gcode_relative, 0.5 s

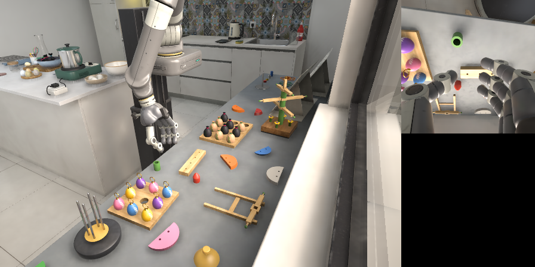R 254 -348 926, 26 7 -96, -7 100 5, 41, tips 0 -33 176, 30 31 178, 0 31 179, -30 31 178. Base. Camera 840 -1044 1451, -45 76 -48, 87 49 -3

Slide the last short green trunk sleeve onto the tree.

G91 G1 X-33.9 Y-23.6 Z-33.0 A-0.4 B-0.9 C1.0 S40.8
